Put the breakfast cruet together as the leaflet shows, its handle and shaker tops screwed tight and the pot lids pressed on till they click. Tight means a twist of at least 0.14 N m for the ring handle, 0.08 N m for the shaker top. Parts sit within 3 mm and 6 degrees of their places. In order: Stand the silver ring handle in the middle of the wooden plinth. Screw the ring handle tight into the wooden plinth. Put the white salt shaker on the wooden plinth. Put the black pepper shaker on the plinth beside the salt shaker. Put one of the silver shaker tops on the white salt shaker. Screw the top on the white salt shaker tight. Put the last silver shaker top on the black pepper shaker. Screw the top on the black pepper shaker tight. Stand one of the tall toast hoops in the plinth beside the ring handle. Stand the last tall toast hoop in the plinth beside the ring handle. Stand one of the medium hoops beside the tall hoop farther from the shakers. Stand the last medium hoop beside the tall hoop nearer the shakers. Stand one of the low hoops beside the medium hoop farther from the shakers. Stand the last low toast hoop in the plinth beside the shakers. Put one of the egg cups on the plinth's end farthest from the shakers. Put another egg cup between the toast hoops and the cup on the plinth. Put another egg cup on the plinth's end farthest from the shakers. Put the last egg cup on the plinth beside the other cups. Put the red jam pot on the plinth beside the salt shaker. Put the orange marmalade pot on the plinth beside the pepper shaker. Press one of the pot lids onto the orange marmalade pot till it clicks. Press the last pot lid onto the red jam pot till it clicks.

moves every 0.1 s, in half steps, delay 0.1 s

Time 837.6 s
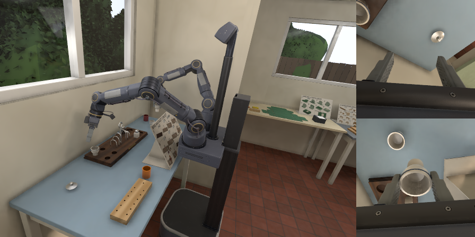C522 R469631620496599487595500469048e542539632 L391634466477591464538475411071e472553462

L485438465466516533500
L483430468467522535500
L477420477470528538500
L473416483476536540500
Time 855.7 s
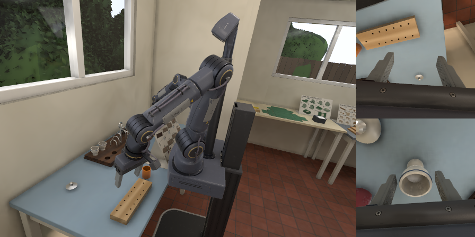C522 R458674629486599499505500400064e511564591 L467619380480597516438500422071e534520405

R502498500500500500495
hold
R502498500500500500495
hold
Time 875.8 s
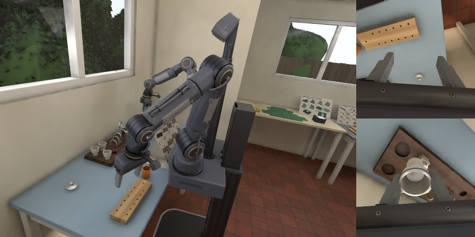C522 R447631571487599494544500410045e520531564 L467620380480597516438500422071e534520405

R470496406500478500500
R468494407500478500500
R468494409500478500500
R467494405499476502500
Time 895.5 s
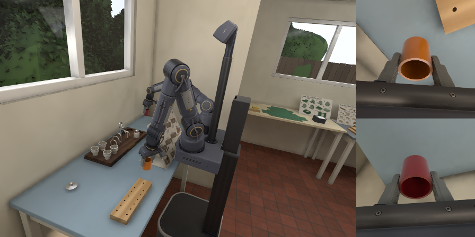C522 R439662663482598510454500411048e511569622 L473661462483597519426500433050e502529446

R501498480500498500500 L492492501500498500500
R501500459500494500500 L478484505
R501498439500490500500 L464476508500496500500
R503498421500486500500 L453468511500494500500
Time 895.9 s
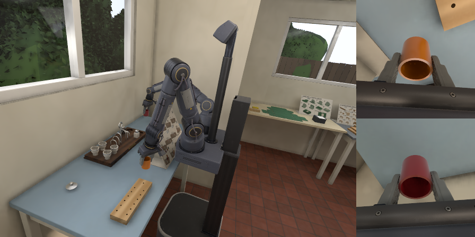C522 R439662659481598509456500410048e510566621 L470660463483597519426500432050e502528449

R503498406500484500500 L446464511500492500500
R503498397498484501500 L442466511501492502500
R506498392498484501500 L438468517501492502500
R508500391500482500500 L437472521500492500500
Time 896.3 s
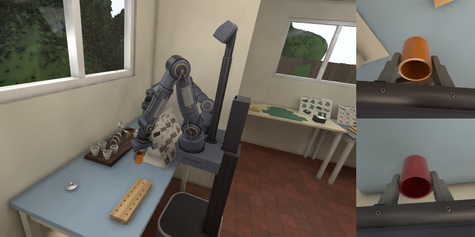C522 R439662640480598507466500406048e511558614 L459653465482597518430500428050e502525456

R505498396500482500500 L436474524498490501500
R503496397500484500500 L433476527499490503500
R504498399500484500500 L435478531501490502500
R505502396500482500500 L437482532502488499500
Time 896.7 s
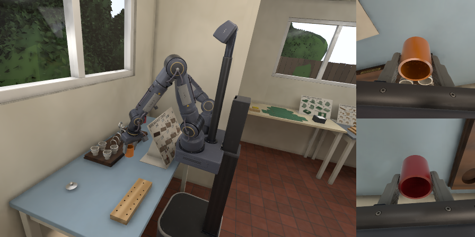C522 R440662617479598505478500402048e509552604 L444648471480597516435500424050e499525462

R503504395498482501500 L439486536500488500500e467510546
R501504400498484501500 L439488536501490502500
R504514414499488498500 L447488530501492502500
R506522431499494498500 L460488523500492500500
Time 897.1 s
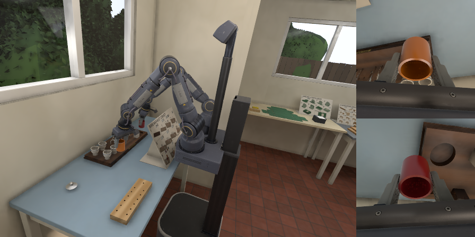C522 R440663594479598502491500400048e507549594 L430645478479597515442500418050e492527471

R504522451500496500500 L473490518
R501516470 L484492513501496502500
R501506487 L492494507
L499496503
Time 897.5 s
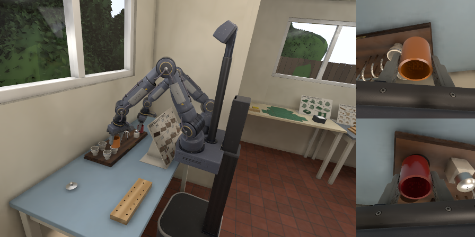C522 R440668582479598501495500400048e503551587 L423643482478597514446500416050e489528475

hold
hold
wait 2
R503500501
hold
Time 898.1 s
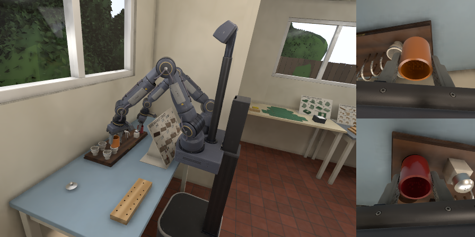C522 R440668582479598501495500400048e503551587 L422643482478596514446500416050e489528475

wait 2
R501498502
R500500504
R500500504
R501500502
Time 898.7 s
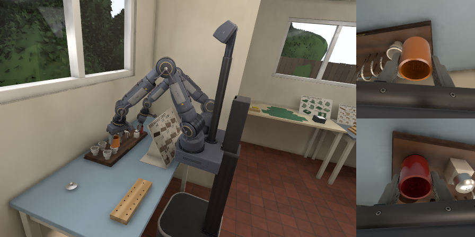C522 R440668582479598501495500400048e503551587 L422643482478596514446500416050e489528475

R501500502
hold
R501500502
R501502502
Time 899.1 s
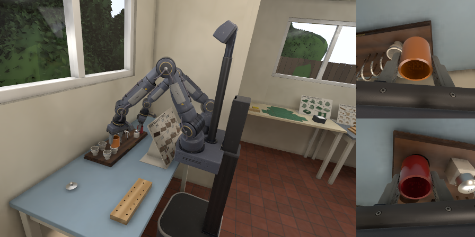C522 R440669583479598501495500400048e503552587 L422643482478596514446500416050e489528475

R503504501
R503504501
R504506500
R503508501
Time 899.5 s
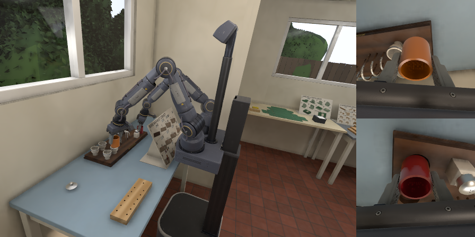C522 R440670583479598501495500400048e502552587 L422643482478596514446500416050e489528475

R503498501
R502492504
hold
hold
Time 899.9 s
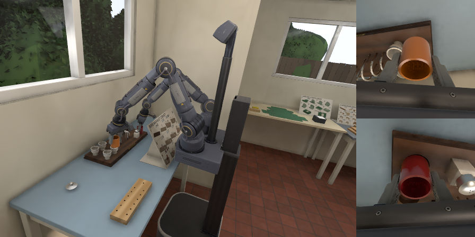C522 R439670583479598500495499400048e502552587 L422643482478596514446500416050e489528475

hold
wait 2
R504498500
hold
R504498498
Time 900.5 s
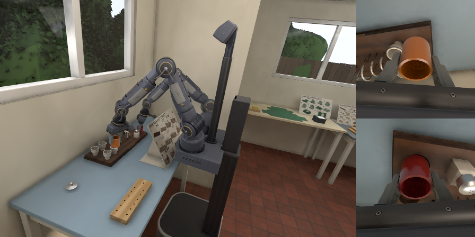C522 R440670583479598501495500400048e502552587 L422643482478596514446500416050e489528475

R504498498
hold
R503500501
hold
R503502501
R503506501
R503508501
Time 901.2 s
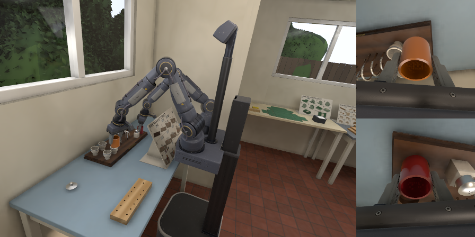C522 R440670582479598501495500400048e502552587 L422643482478596514446500416050e489528475

R503498501
hold
hold
hold
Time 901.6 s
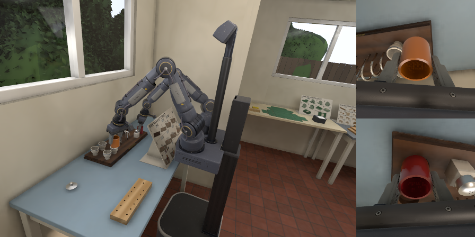C522 R440670582479598501495500400048e502552587 L422643482478596514446500416050e489528475

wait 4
R502496499
hold
R504498498
R503500501
R502502499
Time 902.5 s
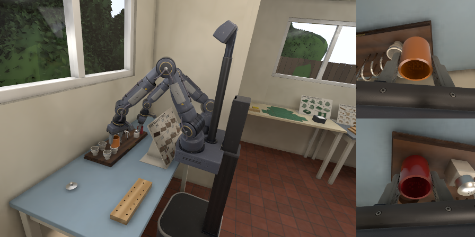C522 R440670582479598501495500400048e502552587 L422643482478596514446500416050e489528475

R504504498
R504506498
R504506498500498500500
R504506498
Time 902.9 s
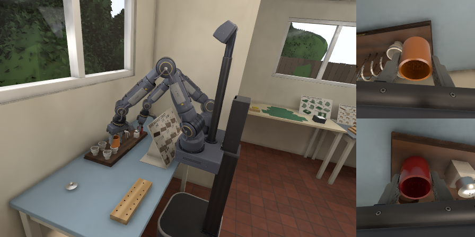C522 R440671582479598501495500400048e502553586 L422643482478596514446500416050e489528475

R504508498
R503498501
R502498499
hold
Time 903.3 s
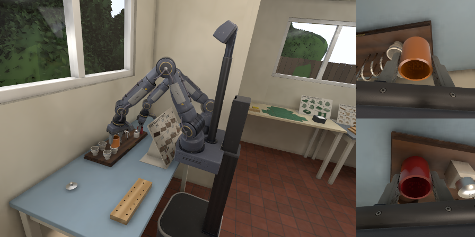C522 R440671582479598501495500400048e502553587 L422643482478596514446500416050e489528475

hold
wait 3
R504498500
R504500500
R504502500
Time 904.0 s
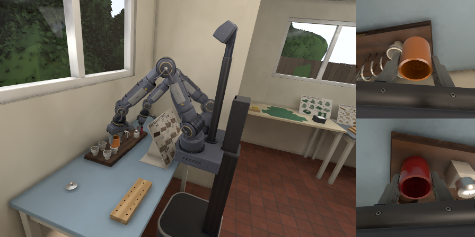C522 R440671582479598501495500400048e502553586 L422643482478596514446500416050e489528475

R505504502
R505506502
R505508502
hold
R507510501
R505512502
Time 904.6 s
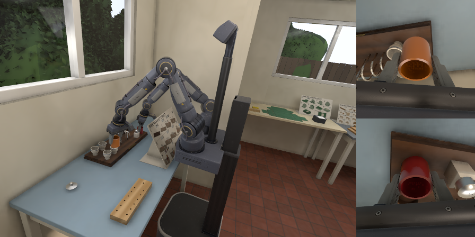C522 R440671582479598501495500400048e502553587 L422643482478596514446500416050e489528475

R503498501500500500500
R505498502
hold
R504498500
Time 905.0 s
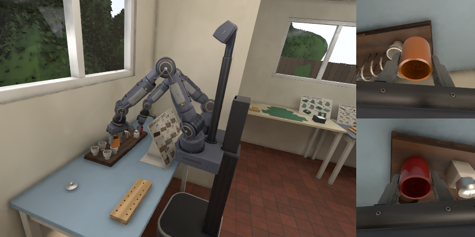C522 R440671582478598501495500400048e502553587 L422643482478597514446500416050e489528475

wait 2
R504500500499500498490
R507504501
R507510501
R507514501
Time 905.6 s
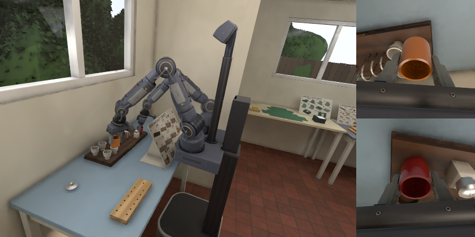C522 R440671582479598500495499400048e502553587 L422643482478596514446500416050e489528475

R507518501
R507520501
hold
R509520501
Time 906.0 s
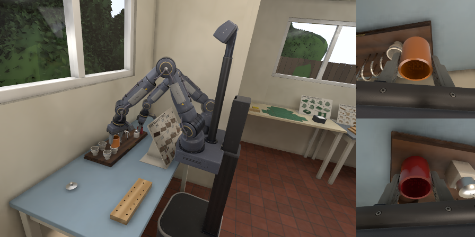C522 R439671582479598500496499400048e501553587 L422643482478596514446500416050e489528475

hold
R511520500
hold
R511522500
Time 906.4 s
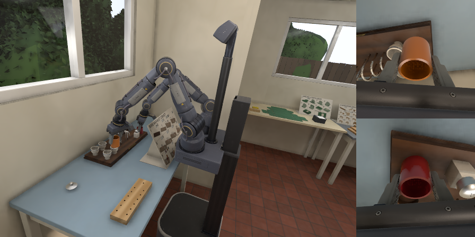C522 R439671582479598500496499400048e501554587 L422643482478596514446500416050e489528476

hold
R509512501
R509514501
hold
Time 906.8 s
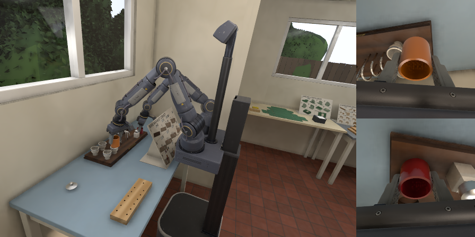C522 R439673582477597501496500400048e501554587 L422643482478596514446500416050e489528475

R509516501
hold
hold
R509514501
hold
R508512499
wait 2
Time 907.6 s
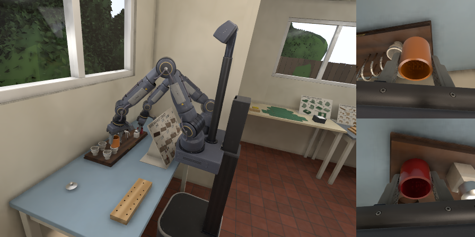C522 R439673582477597501496500400048e501554587 L422643482478596514446500416050e489528476

hold
hold
R508510499
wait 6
R508506499
R508504499
R510502498
R510500498
R510498498
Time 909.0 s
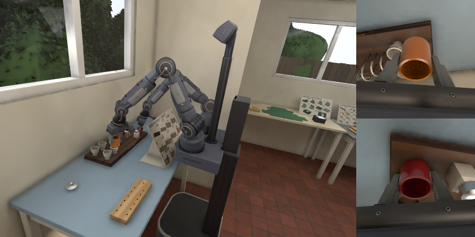C522 R439673582478597501495500400048e501554587 L422643482478596514446500416050e489528475

R508498499
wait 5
R503498501500500500500
hold
hold
